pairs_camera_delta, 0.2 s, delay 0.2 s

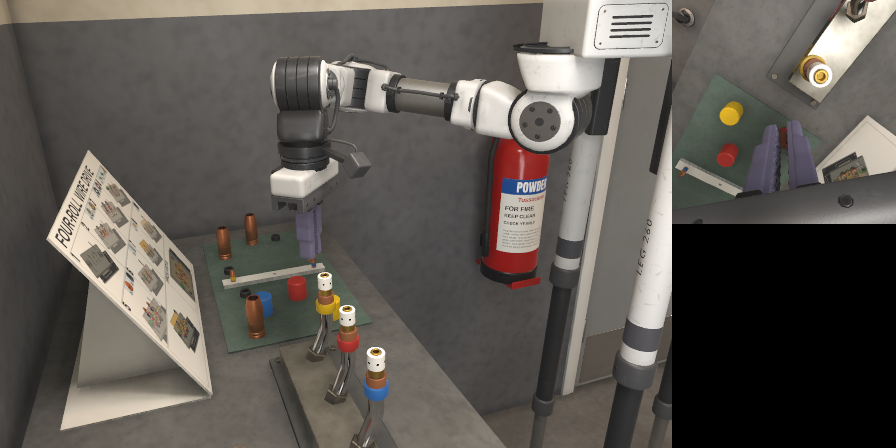R -36 32 755, 3 92 38, -41 36 -84, 8. Base. Camera 494, -3 -92 -38

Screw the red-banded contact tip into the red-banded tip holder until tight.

position x=+30 y=+4 z=-91 rotation rx=-0.7 ry=-19.2 rz=-8.3 grip=-3
